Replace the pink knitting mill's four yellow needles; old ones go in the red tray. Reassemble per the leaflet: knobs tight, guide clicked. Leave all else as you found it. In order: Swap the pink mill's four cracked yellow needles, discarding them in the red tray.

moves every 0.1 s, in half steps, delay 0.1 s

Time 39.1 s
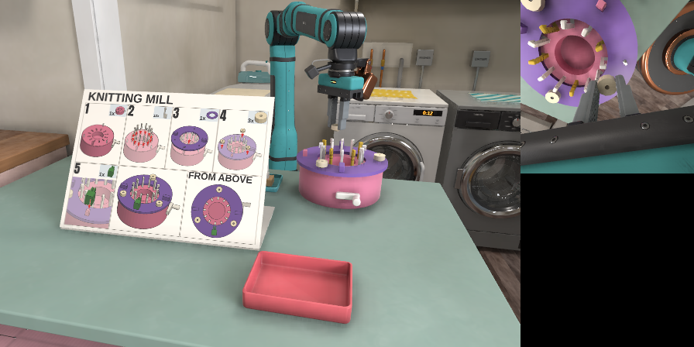C520 R551560496499600500448499586024

R555498442498604499500
R558496441498604500500
R557500440500604498500
R557504440500604498500
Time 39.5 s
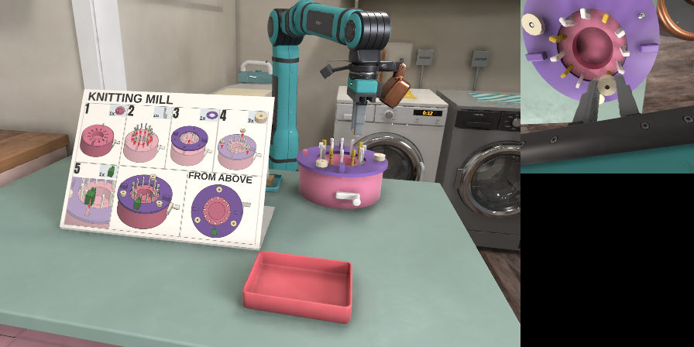C520 R560560486499600500504500600024

R556510444499604498500
R555516444498602501500
R553526447498600501500
R551536446500600500500
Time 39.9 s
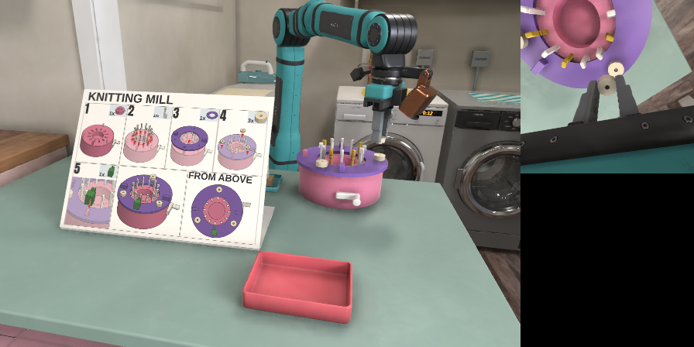C520 R572562473500600501571499570024

R549552449498596499500
R549564450498592499500
R546574452498586499500
R544580454500584500500
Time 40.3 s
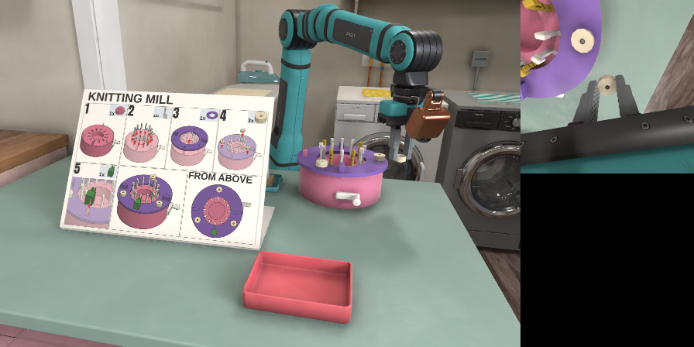C520 R580569464500600501597500523024

R541582459500576500500
R536578464500568500500
R527570475498548500500
R514560484497530499500
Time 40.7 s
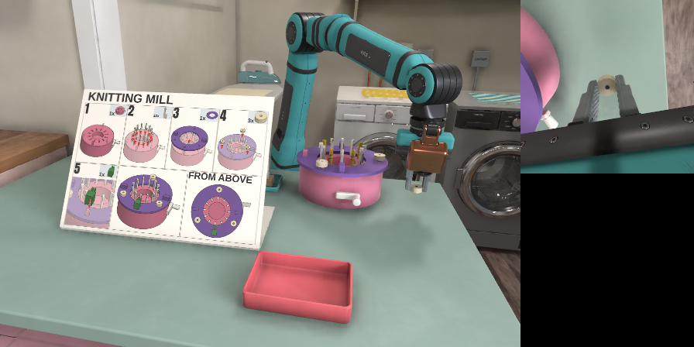C520 R589587455500600501594500466024

R505544496
R500528500
R499512503500500500500
hold
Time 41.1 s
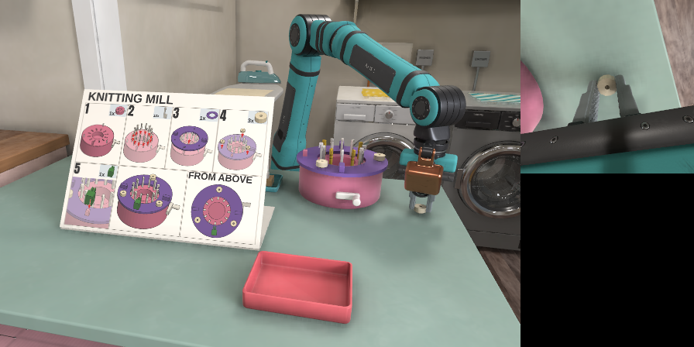C520 R591596452500600500589500454024

hold
R498500501500500500515
R498500501500500500508
hold
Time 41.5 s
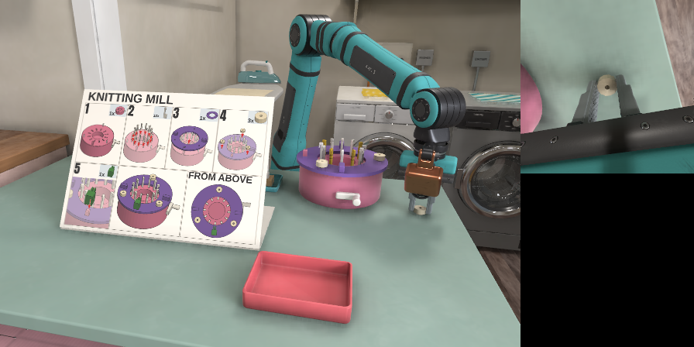C520 R591597452500600500589500454035

hold
R497488504
R498474505
R496454509500512500500
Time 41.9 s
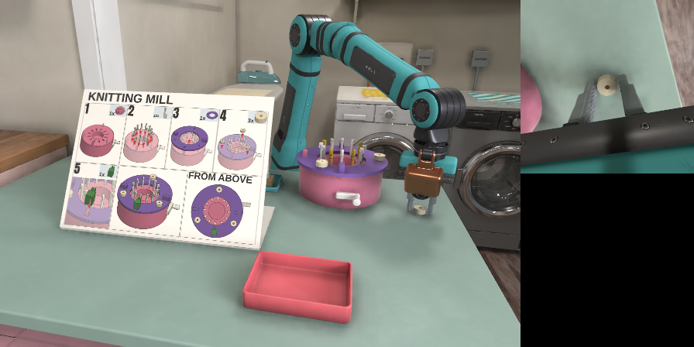C520 R591597452500600500589500454032

R489432517500530500500
R480416529500554500500
R470410542500574500500
R466410548500588500500
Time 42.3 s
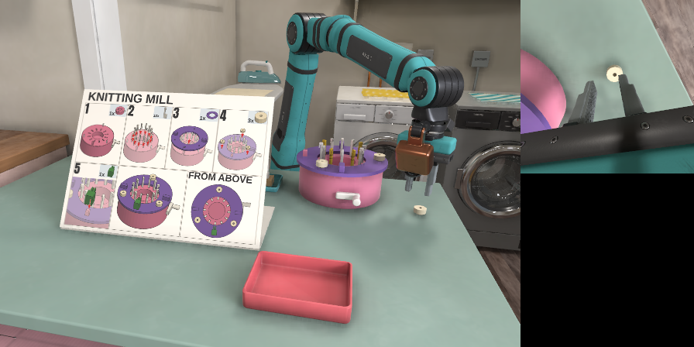C520 R589584456500600500576500435032

R464412549500592500500
R463422550500594500500
R461440552500598500500
R460456554502602501500
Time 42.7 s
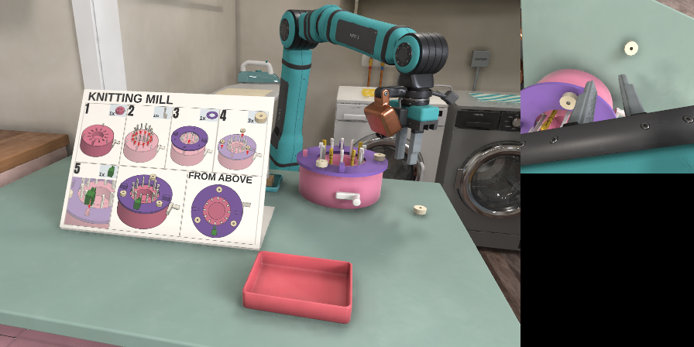C520 R582569465501600500526499403032

R459466556502604500500
R461476551502596500500
R467484546500580500500
R477494533500558500500
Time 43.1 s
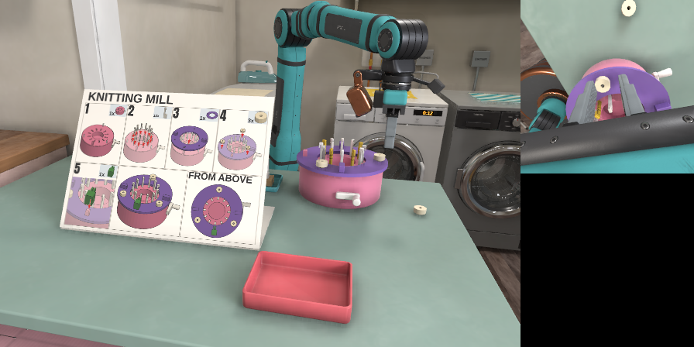C520 R576564474500600500469500405032

R487508519501534502500
R494512510501516502500
hold
hold
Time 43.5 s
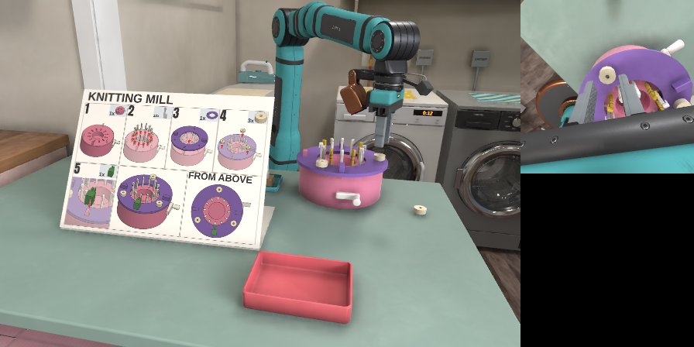C520 R573565478500600500444500417032

hold
R497498502
hold
hold
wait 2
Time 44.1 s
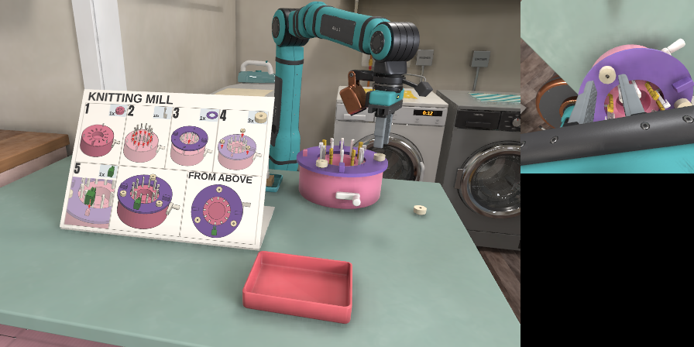C520 R573565478500600500444500417032

hold
R497512502
R497528502
R497538502
R498534501
R499520503
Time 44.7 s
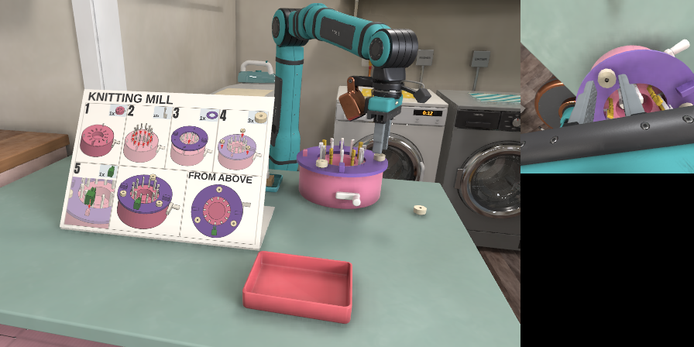C520 R572570478500600500444500417032

R499506503
hold
R498498504499498498468
hold
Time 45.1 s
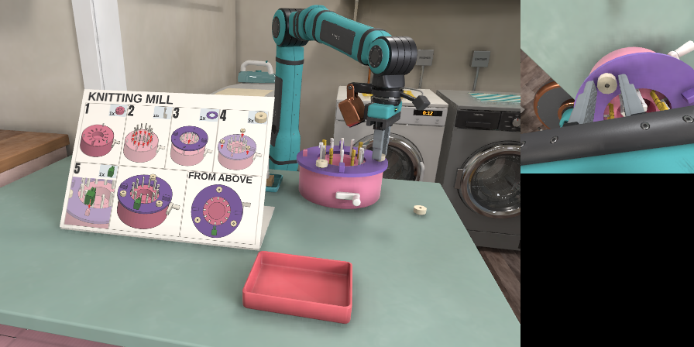C520 R573573478500600500444500417032

hold
hold
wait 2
R498496501500454500500
R498496501500408500500
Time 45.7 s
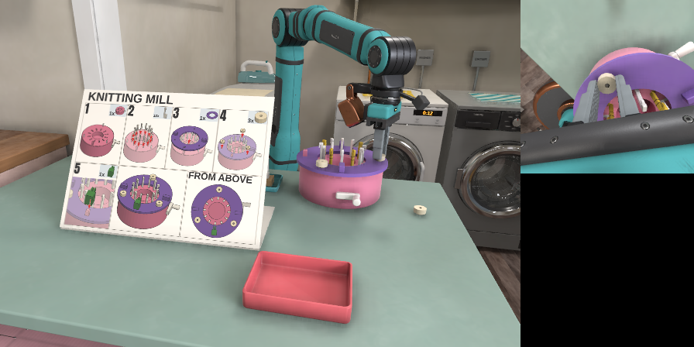C520 R573573478500600500445500417024

R498496501500376500500
R499496503500372500500
R500496502500370500500
R500496502500370500500
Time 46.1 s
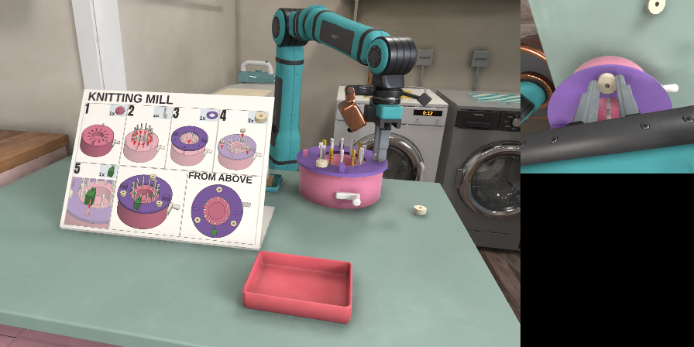C520 R572573478500600500508500400024

R499496502500370500500
R499496502500372500500
R499496502498372499500
R500496503499370498500
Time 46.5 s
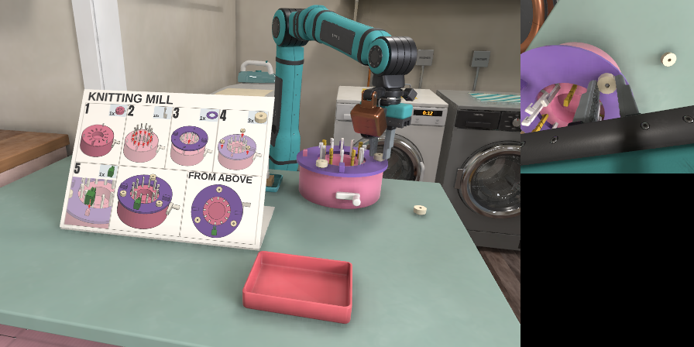C520 R573573477500600500579500439024

R499496503499370498500
R499496502500370500500
R498496502500372500500
R498496502500370500500
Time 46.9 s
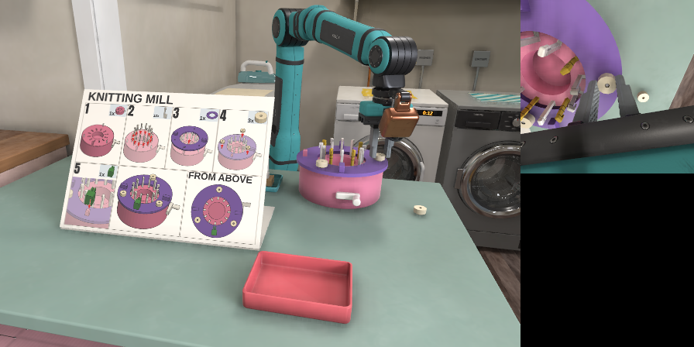C520 R573573477500600500600500508024

R498496504501370498500
R498496503500370500500
R497496503500372500500
R497496502500372500500
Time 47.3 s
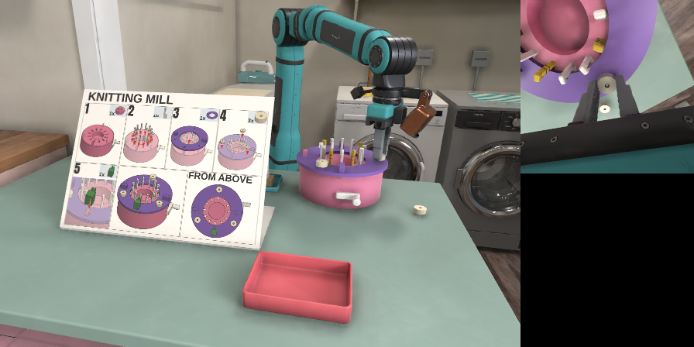C520 R573573477500600500552500585024

R498496501500370500500
R498496500500370500500
R498496502500370500500
R498496501500370500500
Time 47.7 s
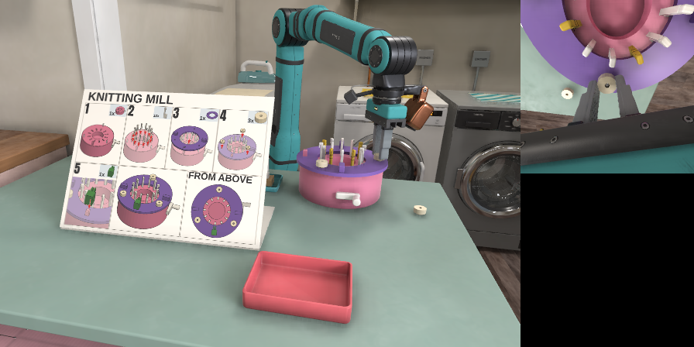C520 R573573478500600500472500596024

R497496501500370500500
R497496500500370500500
R497496500500372500500
R498496501500392500500
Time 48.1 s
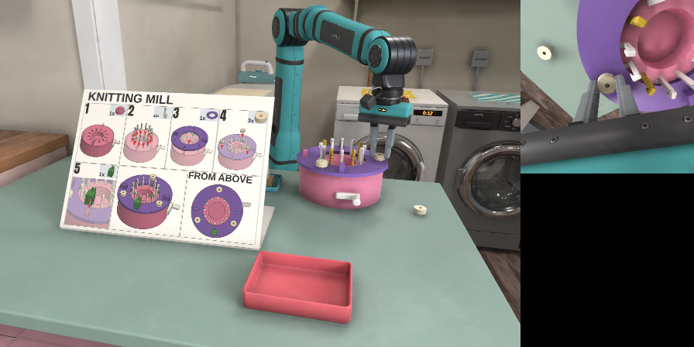C520 R573573478500600500410500544024

R498496500500418500500
R498496500500450500500
R498496502500478500514
R498496502498494500511
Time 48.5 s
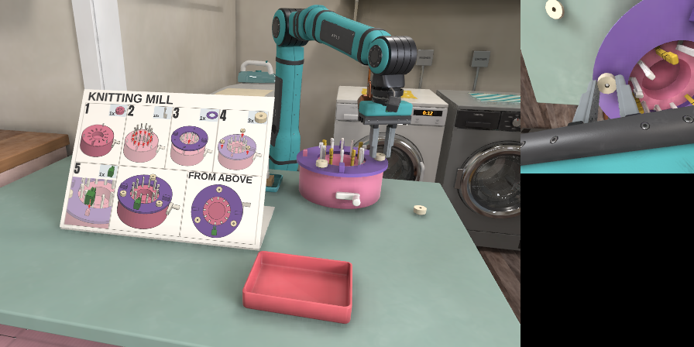C520 R573573478500600500401500488024

R500496502498504500500
R500496502500538500500
R500494502500582500500
R498496502500614500500
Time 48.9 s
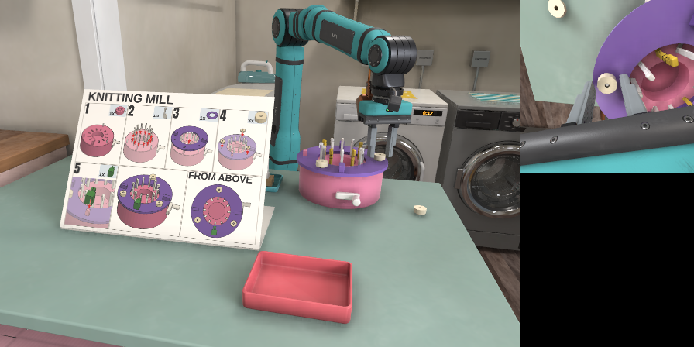C520 R573572478500600500400500492035

R498496502500624500500
R499496502500626500500
R499496503500628500500
R498496504500628500500
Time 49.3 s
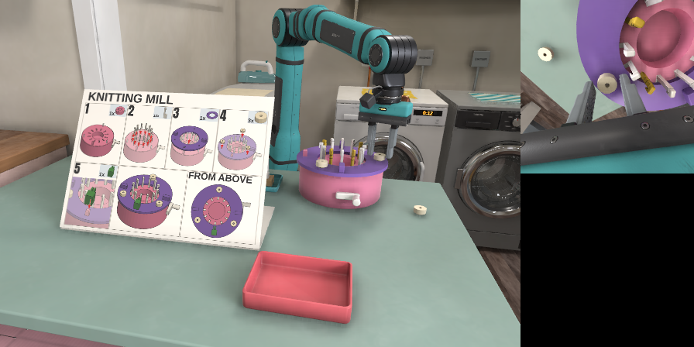C520 R573572478500600500422500563035

R497498503498628499500
R499498502498628499500
R499498502500628500500
R500498502500626500500
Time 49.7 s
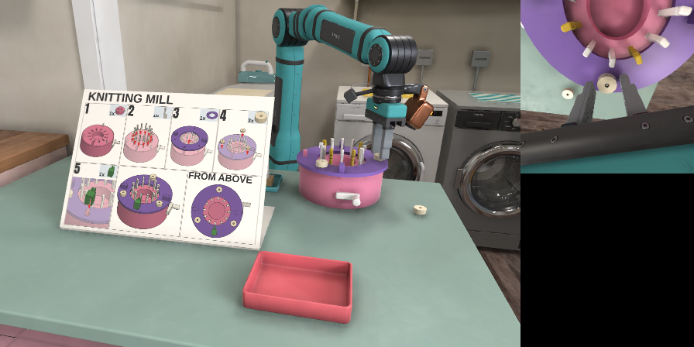C520 R573572478500600500493500600035

R498498502500626500500
R497496503498628501500
R498496504500628500500
R499498501499628499500
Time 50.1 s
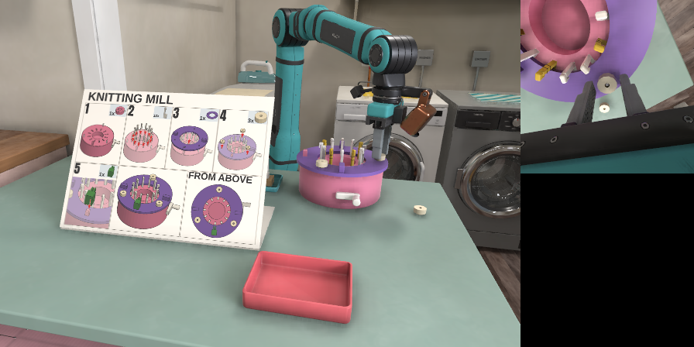C520 R573572477500600501568500573035

R499498502498626499500
R499498502500626500500
R499496504500628500500
R498498502500628502500
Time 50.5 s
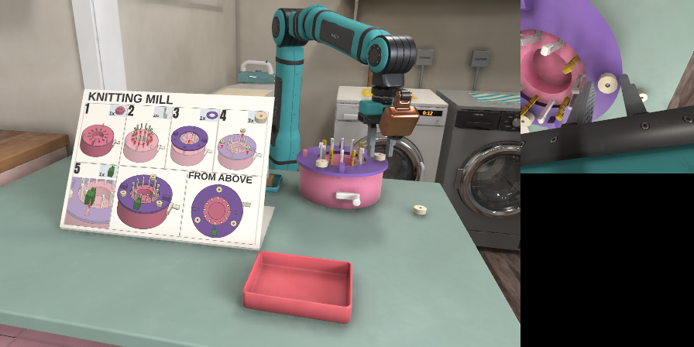C520 R573572477501600500600499500035

R498496502500628502500
R498498501500626500500
R498498501500626500500
R499500501500608500500
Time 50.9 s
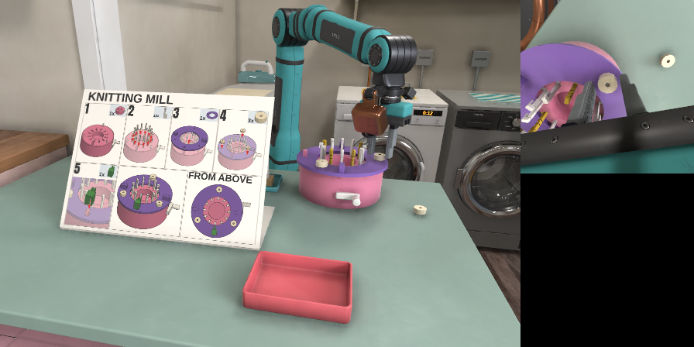C520 R573572478500600500575500434035

R499500502500582500500
R499500502500548500500
R499500504500522500500
hold
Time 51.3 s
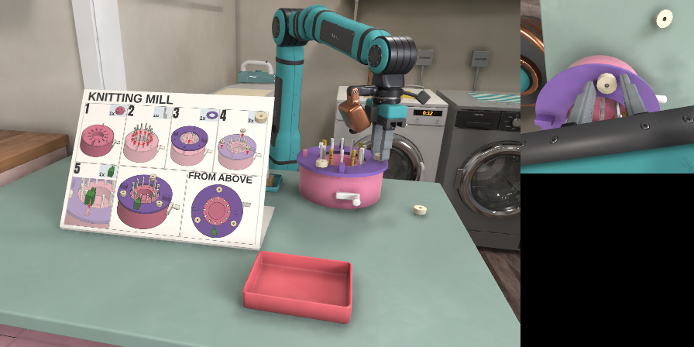C520 R573572477500600500517500402035

hold
hold
R498496502500500500465
hold
hold
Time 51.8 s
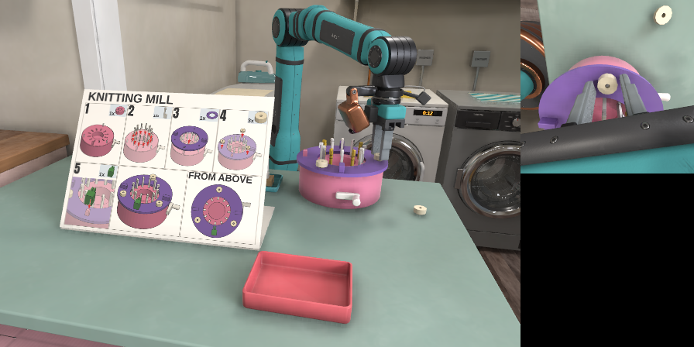C520 R573573478500600500515500401034

hold
R500498502500482500500
R500498502500440500500
R500496502500400500500
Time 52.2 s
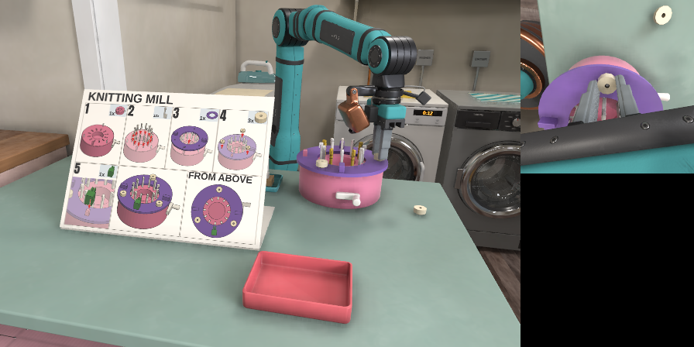C520 R573573478500600500515500401024

R499496504500378500500
R498496504500374500500
R498496503500374500500
R500496503500372500500
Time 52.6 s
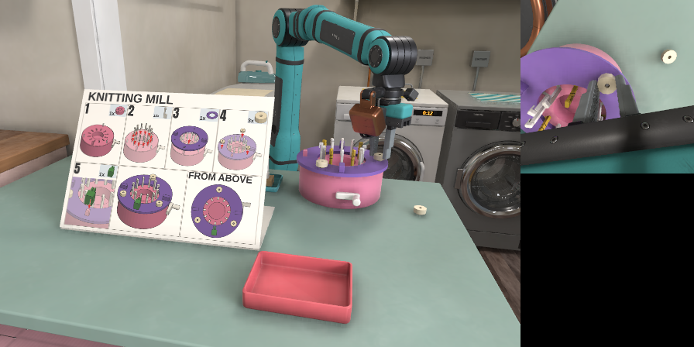C520 R573573477500600500577500436024

R499496503500372500500
R499496502500372500500
R498496504500374498500
R498498504500372498500
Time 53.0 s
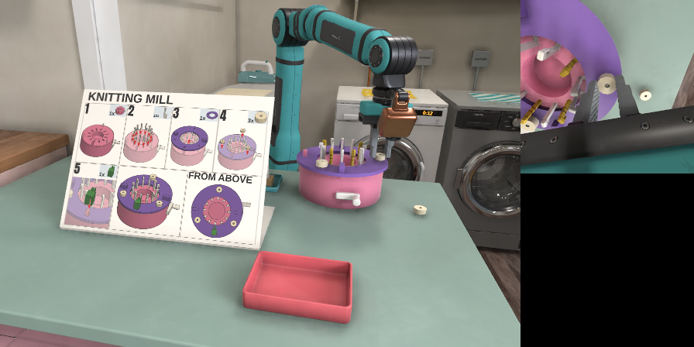C520 R573573477500600500599500512024

R499498504500372500500
R498498503500372500500
R497498503500374500500
R497498502500374500500
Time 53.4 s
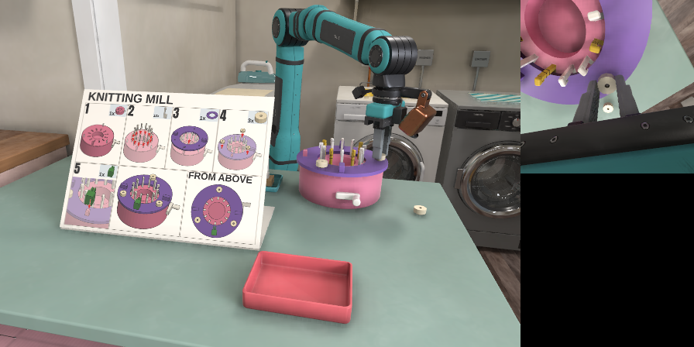C520 R573573477500600500558500581024

R497498503500372500500
R497498503500372500500
R498498502500372500500
R498498502500372500500
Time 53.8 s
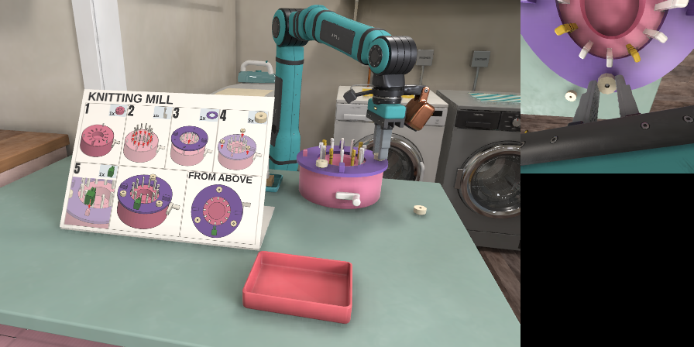C520 R573572478500600500490500600024

R497498503500372500500
R496498502500374500500
R497498503500374500500
R497498502500382500500
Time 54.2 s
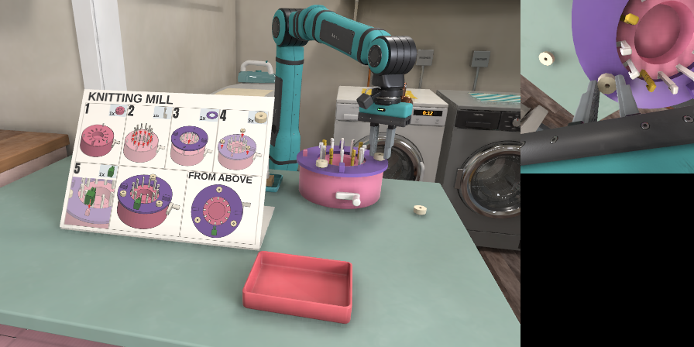C520 R573572478501600500415500552024

R498498501500404500500
R498498502500434500500
R498498502500464502500
R498498502500486502515
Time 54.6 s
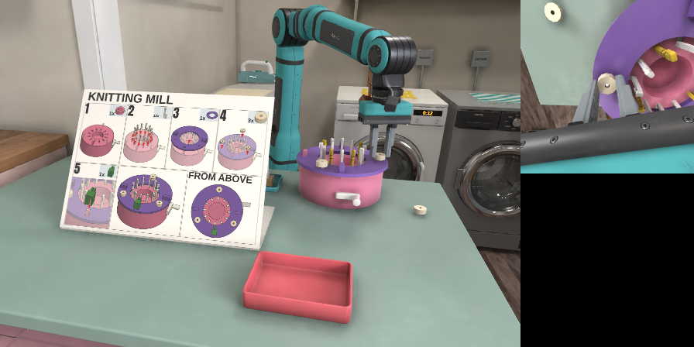C520 R573572478501600500400501491024

R498498502500498502511
hold
hold
R500496502498516500500
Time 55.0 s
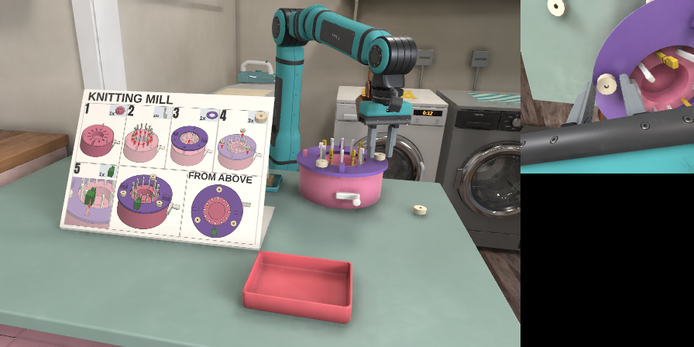C520 R573573478500600500401500485035

R500494502498558500500
R498494502500600500500
R498494502500622500500
R498496502500628498500
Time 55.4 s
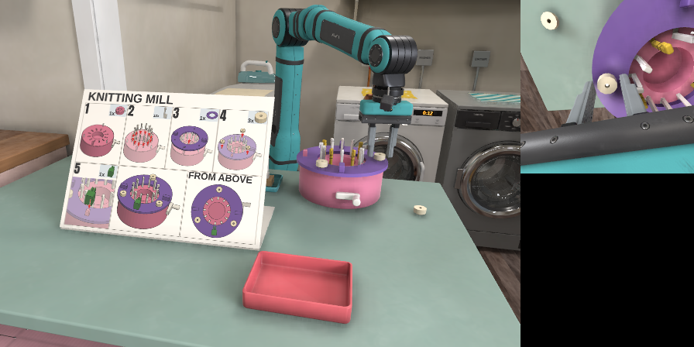C520 R573572478500600500401500517035

R499496503499628498500
R498496504500628500500
R499498501500628500500
R499498502500628500500
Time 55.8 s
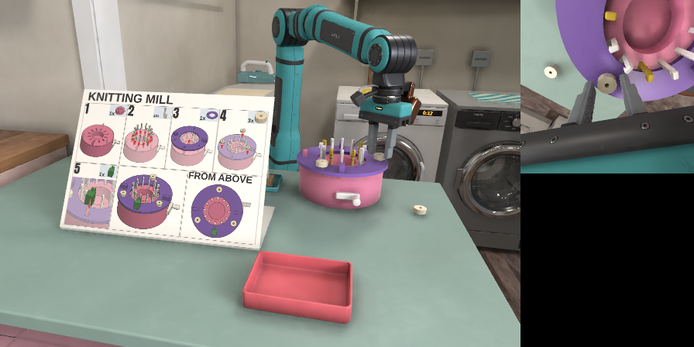C520 R573572478500600500445500584035

R499498502498626499500
R499498504500626500500
R498498504500626500500
R499496502500628500500
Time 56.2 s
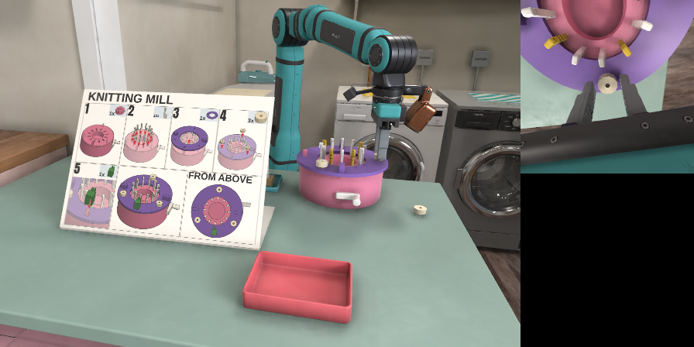C520 R573572478500600500523500597035

R499496503498628501500
R500496503498628501500
R499498502500628500500
R499498502498628499500
